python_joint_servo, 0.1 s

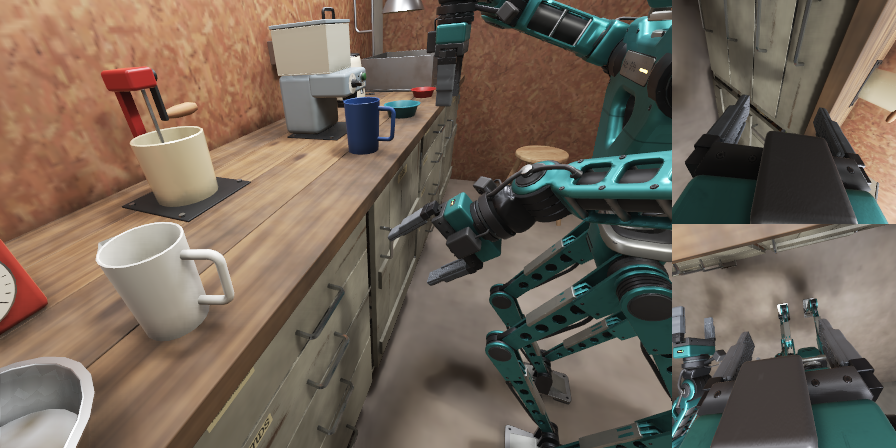R joints 113 0 -85 76 -69 100 -101, 403 72 338, 0 0 -100, 0 -100 0, 94. L joints 43 99 -72 139 20 -41 168, 393 354 132, 74 0 -67, 67 0 74, 94. Torso joints 141. Camera 311 781 462, 40 -75 -52, -90 -43 -8
right.servo_j([1.969, 0.006, -1.481, 1.333, -1.201, 1.745, -1.764])
right.gripper.move(0.094)
left.servo_j([0.755, 1.730, -1.256, 2.424, 0.348, -0.722, 2.931])
left.gripper.move(0.094)
torso.move(0.141)

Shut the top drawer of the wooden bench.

finish()
